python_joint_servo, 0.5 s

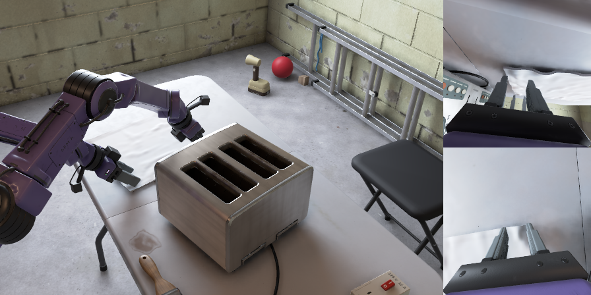R joints 120 13 -4 65 -20 -33 -128, 697 -428 31, 41 -28 -87, -57 -82 0, 40. L joints 87 -17 78 69 -110 -58 74, 495 -290 32, 49 -48 -73, 70 71 0, 40. Torso joints 564. Camera -454 -812 892, 78 21 -59, 27 -96 0
right.servo_j([2.096, 0.227, -0.065, 1.141, -0.355, -0.576, -2.242])
right.gripper.move(0.040)
left.servo_j([1.523, -0.291, 1.357, 1.205, -1.920, -1.005, 1.292])
left.gripper.move(0.040)
torso.move(0.564)

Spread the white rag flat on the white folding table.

right.servo_j([2.060, 0.229, -0.064, 1.123, -0.360, -0.555, -2.244])
left.servo_j([1.485, -0.302, 1.345, 1.175, -1.958, -0.981, 1.285])
torso.move(0.563)
